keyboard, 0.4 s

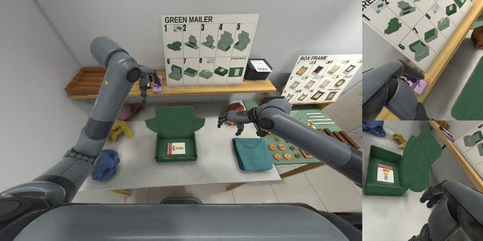R 239 510 331, 0 100 0, -80 0 60, 75, tips 17 1 124, 28 92 125, 6 92 125, -17 92 121. L -133 345 431, 1 100 2, -38 2 -92, 96, tips 17 12 122, 29 -101 125, 6 -106 124, -18 -107 121. Base. Head 0 53. Camera 715, 0 80 60, 100 0 0

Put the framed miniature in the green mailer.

L> a26 f1 w45 q16
